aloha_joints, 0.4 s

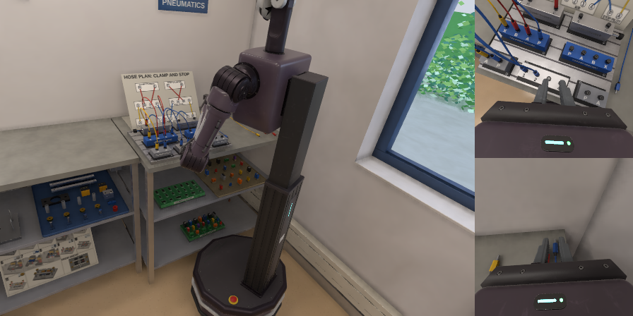R joints 26 55 -27 41 -16 1 -118, 607 -692 891, 77 -27 -57, -34 -94 0, 20. L joints 12 17 -54 125 -52 -101 103, 359 -12 972, 57 -3 -82, -7 -100 -2, 22. Torso joints 815. Base. Camera -458 1032 1612, 43 -75 -51, -82 -56 14
[0.203, 0.303, -0.945, 2.189, -0.901, -1.758, 1.791, 0.20, 0.458, 0.969, -0.479, 0.713, -0.286, 0.022, -2.056, 0.18, 0.815, 0.000, 0.000, 0.000]

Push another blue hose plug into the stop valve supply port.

[0.270, 0.132, -0.879, 2.027, -0.985, -1.600, 1.525, 0.36, 0.513, 0.938, -0.504, 0.639, -0.290, 0.046, -2.088, 0.18, 0.814, 0.000, 0.000, 0.000]
